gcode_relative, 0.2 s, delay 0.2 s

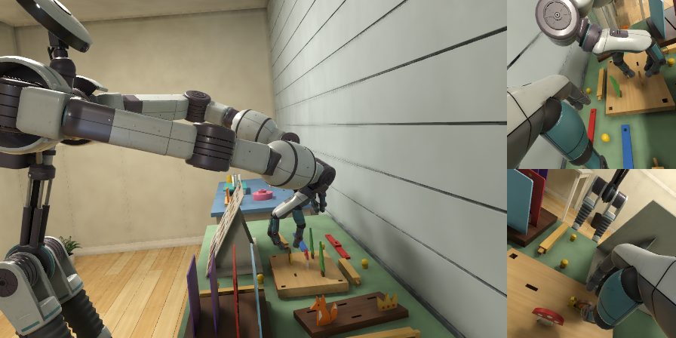R 696 60 856, -2 -3 -100, -100 6 2, 26, tips 21 35 153, 30 81 155, 6 81 154. L 798 255 934, 0 0 -100, -43 90 0, 119, tips 21 14 152, 30 -130 154, 6 -130 154. Base. Camera 555 -1224 1252, 4 99 -11, 100 -5 -9

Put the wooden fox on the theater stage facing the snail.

T1 G91 G1 X0.5 Y-27.2 Z13.4 A0.1 B-0.3 C-5.5 S26.0
